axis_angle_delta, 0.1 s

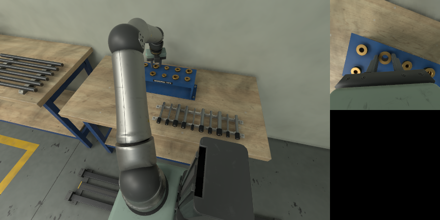R 190 -672 146, 12 -23 -97, -91 -42 -1, 38. Base. Camera -50 78 727, 14 -58 -80, -97 -24 0

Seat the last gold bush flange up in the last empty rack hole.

gripper: 4.8
